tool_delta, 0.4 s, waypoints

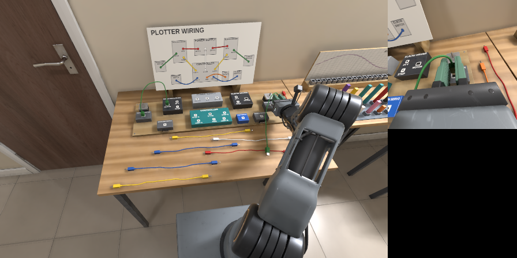R 391 603 662, -11 21 97, 99 0 12, 14. Base. Head -7 52. Camera 693, 0 78 62, 100 0 0

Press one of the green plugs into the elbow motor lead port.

R495498503500500500486 B500500500
